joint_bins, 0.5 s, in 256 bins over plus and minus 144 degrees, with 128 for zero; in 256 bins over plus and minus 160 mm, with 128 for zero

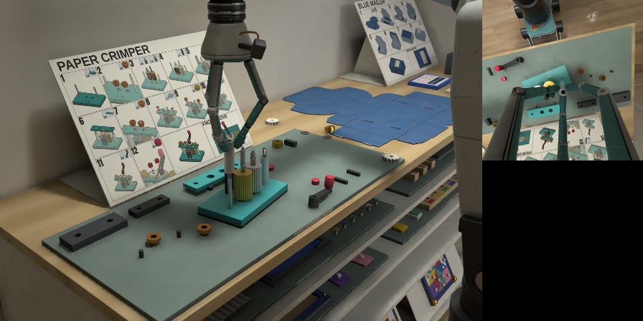R joints 105 15 -86 116 103 -89 52, 438 106 153, -3 3 -100, 65 76 1, 12, tips 0 -13 199, 13 6 199, -9 6 199. Torso joints 301. Base. Camera -152 692 485, 63 -66 -40, -72 -69 -1

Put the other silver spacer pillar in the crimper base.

127 128 127 128 127 128 128 0 128 128 128 128 128 128 128 128 128 128 128 128 128
